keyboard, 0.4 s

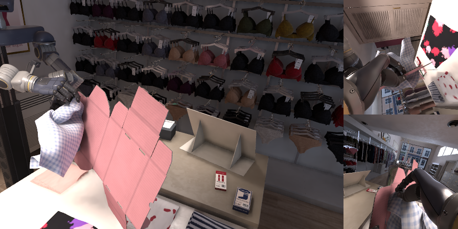R -327 342 836, 66 71 24, 74 -58 -34, 0, tips 8 36 125, 22 44 124, 7 51 125, -10 43 56, -22 42 51. L -381 464 891, 76 56 -33, 37 6 93, 0, tips 18 -39 124, 26 -52 125, 5 -53 123, -10 -43 56, -22 -42 51. Base. Camera 820, 3 41 91, 100 -7 0

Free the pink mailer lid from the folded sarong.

R> a3 r13 s4 k1 l3 middle 0 -1 0 L> w1
